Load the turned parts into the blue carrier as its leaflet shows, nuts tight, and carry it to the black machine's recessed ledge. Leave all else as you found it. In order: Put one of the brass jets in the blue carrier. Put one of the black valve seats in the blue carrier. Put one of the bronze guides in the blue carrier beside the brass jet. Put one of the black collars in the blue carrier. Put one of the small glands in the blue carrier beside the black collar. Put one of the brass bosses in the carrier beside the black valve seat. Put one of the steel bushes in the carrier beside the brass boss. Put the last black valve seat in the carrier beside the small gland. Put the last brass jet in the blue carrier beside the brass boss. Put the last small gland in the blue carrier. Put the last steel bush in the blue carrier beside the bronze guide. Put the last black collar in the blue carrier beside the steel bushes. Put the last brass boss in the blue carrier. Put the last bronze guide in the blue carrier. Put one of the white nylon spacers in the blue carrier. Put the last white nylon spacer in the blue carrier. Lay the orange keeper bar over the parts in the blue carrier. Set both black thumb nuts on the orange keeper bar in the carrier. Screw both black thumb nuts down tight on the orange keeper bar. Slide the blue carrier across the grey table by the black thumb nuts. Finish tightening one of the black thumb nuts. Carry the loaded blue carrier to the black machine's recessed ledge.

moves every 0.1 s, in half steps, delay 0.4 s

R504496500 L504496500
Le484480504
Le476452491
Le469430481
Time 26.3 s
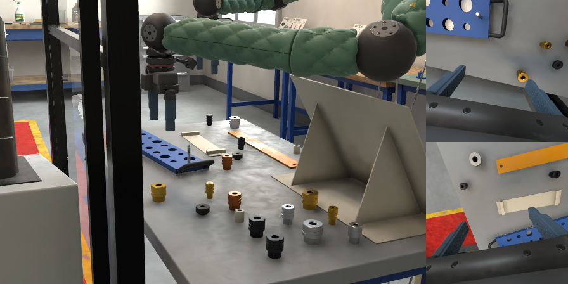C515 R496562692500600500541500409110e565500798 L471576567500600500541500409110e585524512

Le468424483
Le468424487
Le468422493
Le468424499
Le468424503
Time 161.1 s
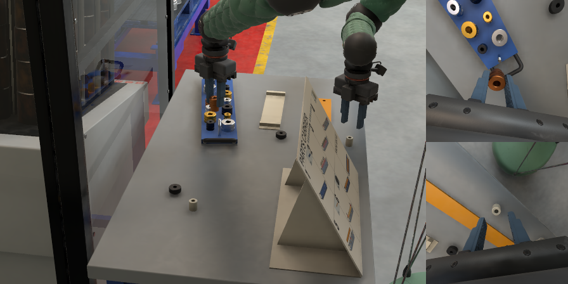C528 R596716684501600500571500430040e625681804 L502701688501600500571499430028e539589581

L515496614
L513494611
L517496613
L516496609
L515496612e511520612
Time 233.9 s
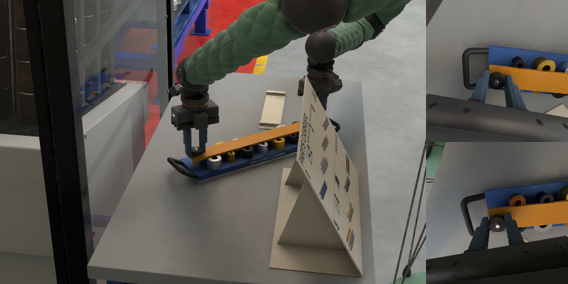C528 R572718693500600500420500440028e629683804 L490718647500600500591500540028e548590560

R506490506 L505492504
R511490510 L510492508
R517490515 L516492513
R530490524 L527492523
R540490531 L539492530
R548490540502496499500 L551492534500498500500
R551490545e525480546 L557492532500496500500
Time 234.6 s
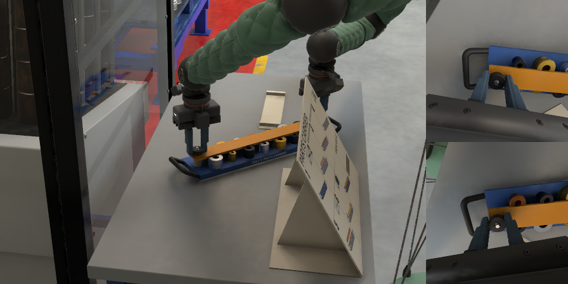C528 R573718694500600499420500440028e630682806 L490718647500600500592500540028e548590560

R553490549500494500500e526476550 L562492529500494500500
R552490547500492500500e528476551 L562492526500492500500
R551490548500490500500e530474550 L563492523500492500500
R547490550500490500500 L565492522500490500500
R546490556502488499500 L566492521500488500500e497506509
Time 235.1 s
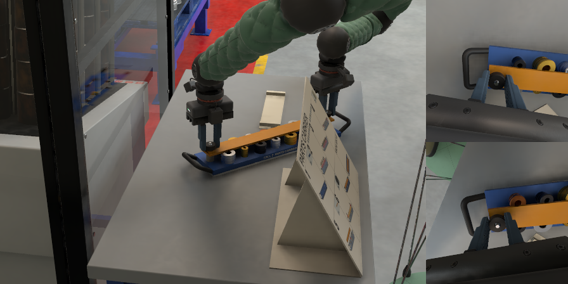C528 R582718702500600500421500439028e638680814 L500718654500600500591500541028e548590561

R543490555502488499500 L565492520500488500500e497504507
R542490556502488499500 L565492520500488500500e497508509
R538490559500486500500 L564492521500488500500e497510509
R533490562500486500500 L563492523500486500500
R530490564503486501500 L561492525500486500500
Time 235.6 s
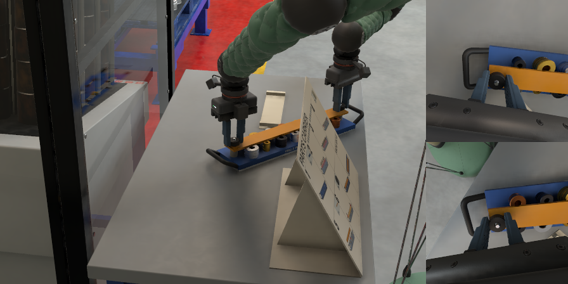C528 R594718714500600499426500432028e647674828 L515718660500600500587500549028e548591561

R527490564503486501500 L558492527500486500500
R524490566503486501500 L556492528500486500500
R520490568500486500500 L553492530500486500500
R516490568500486500500 L551492531500486500500e490514525
R513490568503488501500e521434546 L548492533500488500500e485512529
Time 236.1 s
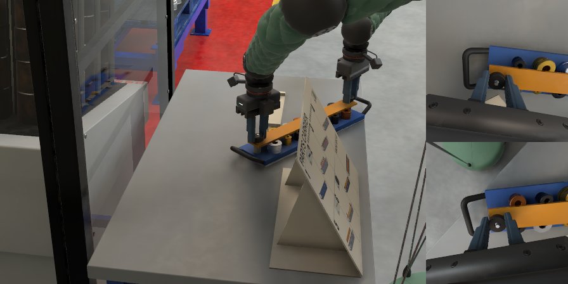C528 R602718729500600499435499424028e657662842 L531718666500600500581500559028e548593562

R513490571503488501500 L549492535500486500500
R510490570503486501500 L549492535500486500500
R507490569503486501500 L549492535500486500500
R506490568503486501500 L548492533500486500500
R504492569503486501500 L548492533500486500500
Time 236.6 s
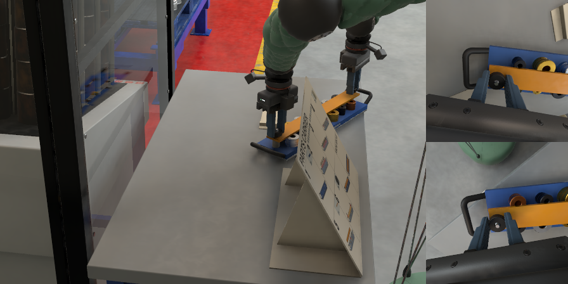C528 R607718745500600499445499416028e666647855 L544718674500600500573500568028e546596566

R503492570503484501500 L551492534500484500500e491520534
R503492570503484501500 L553492534500484500500e491520537
R501492568503482501500 L558492534500482500500e493524533
R503492563503482501500 L562492529500482500500e498532530
R503492553501482502500 L565492520500482500500e501530523
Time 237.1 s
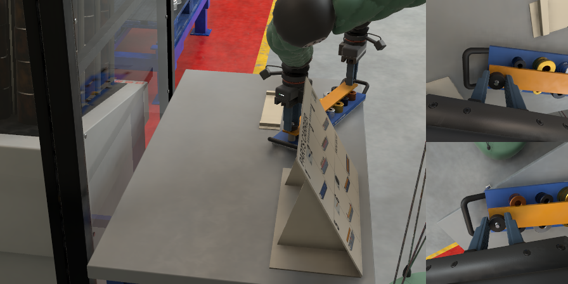C528 R608718762500600499457499410028e674631865 L555718683500600500564500577028e545602573

R505492544501482502500 L570492512500480500500e502528518
R506492532501480502500 L570492502500480500500e504526509
R506492520501482502500 L569492493500482500500e507528500
R505492511503482501500 L571492487500482500500e509530496
R506492506503482501500 L568492484500482500500e511528495
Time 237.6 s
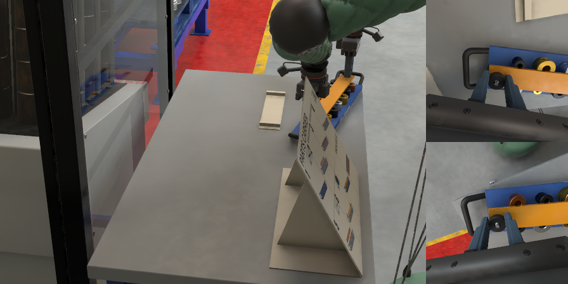C528 R609718777500600499472499404028e679616871 L569718691500600500551500586028e544609580

R507492503501482502500 L564492485501482497500e511526495
R507492500501486502500 L555492486501486497500
R507492500500490500500 L546492489501490497500
R504492499500494500500 L531492492499494498500
L518492495
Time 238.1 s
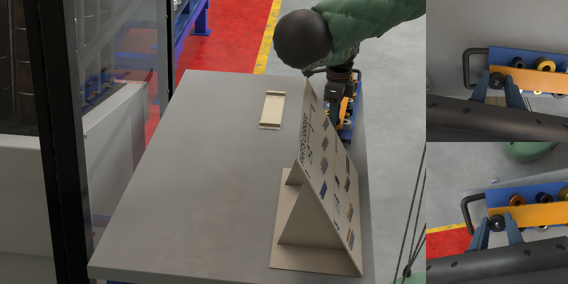C528 R610718782500600499488500401028e681611872 L586718690499600500535501594028e546617580

hold
hold
hold
R502494499 L505494497
R502496499500500500510 L505496497500500500510
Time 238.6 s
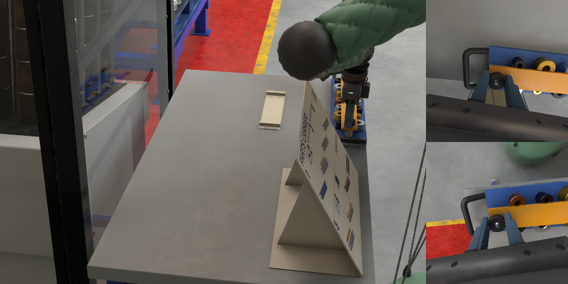C528 R611718782500600499497499400028e681611873 L594718688499600500527500596028e548622579

hold
hold
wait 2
R496498498 L502500496
R494496499501500502478 L505498497500500500478
R496496498
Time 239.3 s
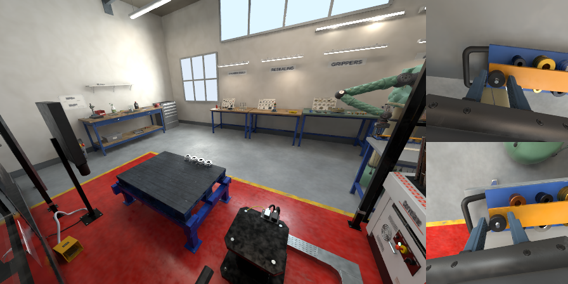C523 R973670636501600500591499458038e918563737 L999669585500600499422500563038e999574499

hold
hold
R502496501502504501500 L503498502500506500500
R502496501502520501500 L503498502500542500500e471466490
R502496501500536500500 L503498502500584500500
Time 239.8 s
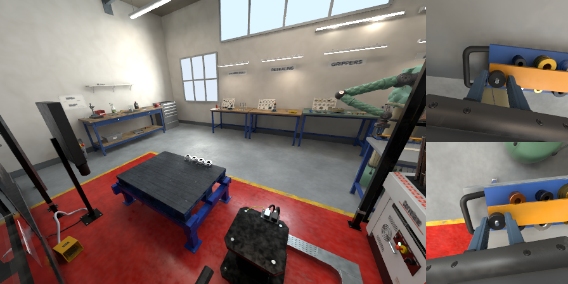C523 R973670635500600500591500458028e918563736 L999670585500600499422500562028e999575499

R502496501500548500500 L503498502501606498500e435424483
R502496501500550500500 L503498502501608498500e427420487
R502496501500550500500 L503498502500608500500
R502496501500552500500 L503498502500608500500e426420496
R502496501500552500500 L503498502500608500500e418418503
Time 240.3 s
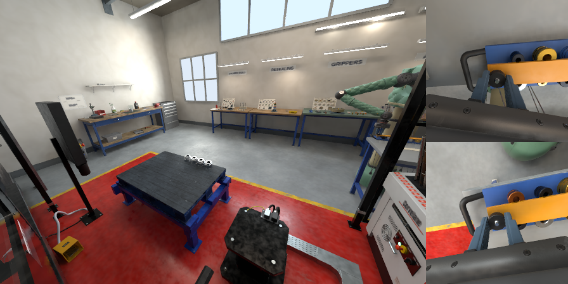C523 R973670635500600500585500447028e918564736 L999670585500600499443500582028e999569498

R502496501500554500500 L503498502500610500500e408412511
R502496501500552500500 L503496502500608500500
R502496501502552501500 L503496502500610500500e405410523
R503496502502550501500 L503496502500610500500
R503496502500550500500 L503496502498610499500e392410543
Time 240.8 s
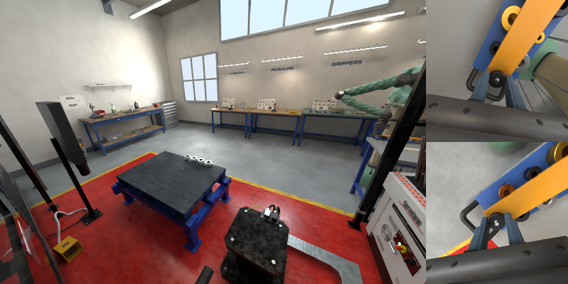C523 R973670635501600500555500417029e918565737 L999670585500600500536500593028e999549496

R503496502499550502500 L503496502498614499500
R503496502499550502500 L503496502500612500500e434446533
R504496501500552500500 L504496501500612500500e473476515
R504496501500552500500 L504496498500610500500e496494502
R504496501500550500500 L503496499500610500500e492494504
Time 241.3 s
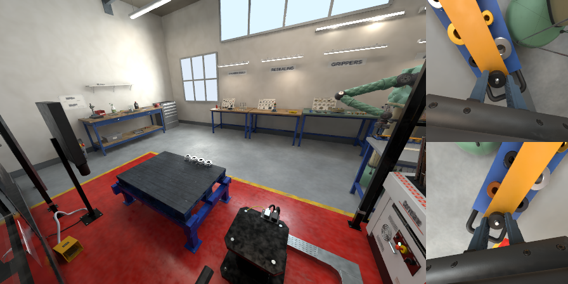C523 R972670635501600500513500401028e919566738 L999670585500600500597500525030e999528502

R503496499500548500500 L502496501501604498500e489490505
R502498501500532500500 L502498501500568500500e492496504
R502498501 L502498501500528500500
hold
hold
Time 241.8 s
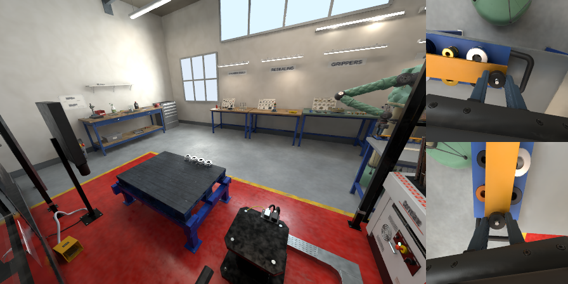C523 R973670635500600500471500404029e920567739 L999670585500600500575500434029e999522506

R502498501500500500512 L502498501500502500511
hold
hold
hold
R504494501 L504494501
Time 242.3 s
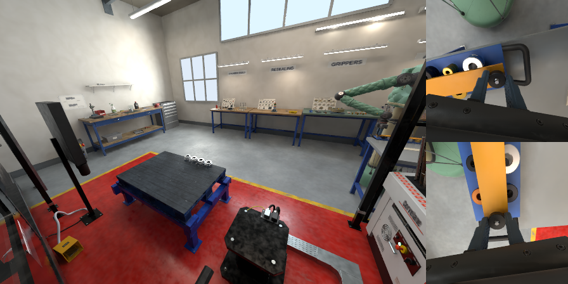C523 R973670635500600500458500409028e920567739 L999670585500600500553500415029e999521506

R504476501 L503478499e522496488
R503452499500498500500 L501456498e548492475
R502424497500486500500 L501428496499496502500e581494463
R503404495502472501500 L500404493499492502500e604494456
R502394487502464501500 L501392491500488500500e621506456
